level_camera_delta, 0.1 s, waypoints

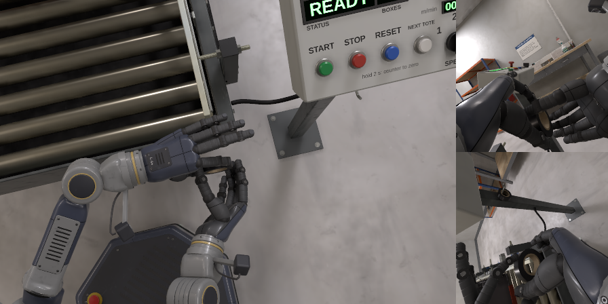R -29 805 92, -24 0 97, 69 71 17, 86, tips 15 -3 124, 21 97 126, 3 98 126, -13 97 122, -28 98 106. L -30 785 104, 69 71 12, -67 70 -26, 96, tips 15 10 124, 22 -63 126, 4 -153 102, -18 -145 97, -38 -123 85. Camera 1107, -1 99 15, 100 1 0

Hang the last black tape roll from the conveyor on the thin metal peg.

R500500500500500500498t500503500i500499499m501498499r500499500l500498501 L500499500500500501499t500498501i500502499r500500500l500500500
